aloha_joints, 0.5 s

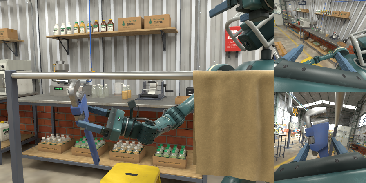R joints 57 4 -53 56 -62 -62 -111, 743 -136 1071, 88 -38 30, -47 -79 39, 74. L joints 80 35 -20 101 -53 75 -15, 363 91 1375, -8 -99 -12, -100 9 -4, 110. Torso joints 377. Camera 912 550 1218, -46 -88 -10, -89 46 -1
[1.403, 0.614, -0.343, 1.768, -0.924, 1.311, -0.261, 1.00, 1.002, 0.071, -0.928, 0.981, -1.088, -1.080, -1.942, 0.67, 0.377]

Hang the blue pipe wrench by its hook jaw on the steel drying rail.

[1.402, 0.615, -0.341, 1.772, -0.923, 1.310, -0.259, 1.00, 1.071, -0.041, -0.918, 0.850, -1.138, -1.175, -1.905, 0.58, 0.378]
